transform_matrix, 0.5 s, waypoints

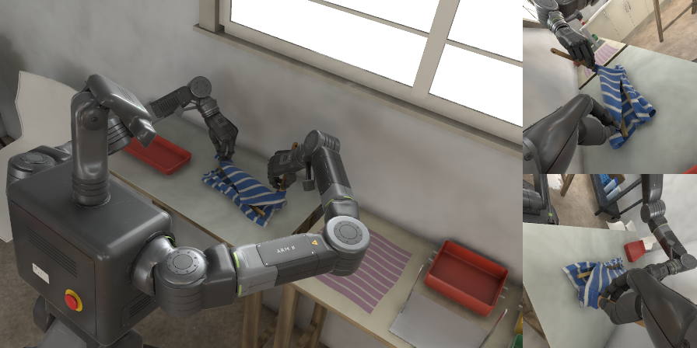R 582 -118 877, 37 8 -93, -41 91 -8, 0, tips 25 43 122, 25 58 126, 6 50 124, -11 44 56, -22 41 50. L 615 132 833, 1 -6 -100, 10 99 -6, 0, tips 13 -46 124, 25 -52 126, 7 -56 128, -10 -43 56, -22 -42 51. Base. Camera -319 -608 1757, 65 41 -64, 58 -81 7
right matrix: -0.836 -0.406 0.370 0.582 -0.405 0.910 0.084 -0.118 -0.371 -0.080 -0.925 0.877; gripper: 0.000; thumb: 0.025 0.043 0.122; index: 0.025 0.058 0.126; middle: 0.006 0.050 0.124; ring: -0.011 0.044 0.056; little: -0.022 0.041 0.050
left matrix: -0.995 0.097 0.005 0.615 0.096 0.993 -0.062 0.132 -0.011 -0.061 -0.998 0.833; gripper: 0.000; thumb: 0.013 -0.046 0.124; index: 0.025 -0.052 0.126; middle: 0.007 -0.056 0.128; ring: -0.010 -0.043 0.056; little: -0.022 -0.042 0.051
base: 0.000 0.000 0.000

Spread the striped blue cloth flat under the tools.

right matrix: -0.682 -0.559 0.471 0.575 -0.588 0.803 0.102 -0.114 -0.435 -0.207 -0.876 0.875; thumb: 0.021 0.074 0.103; index: 0.019 0.035 0.115; middle: 0.005 0.037 0.116; ring: -0.011 0.044 0.055; little: -0.021 0.041 0.051
left matrix: -0.995 0.097 0.000 0.614 0.096 0.993 -0.070 0.129 -0.007 -0.069 -0.998 0.832; thumb: 0.020 -0.083 0.101; index: 0.017 -0.028 0.114; middle: 0.004 -0.030 0.112; ring: -0.010 -0.042 0.056
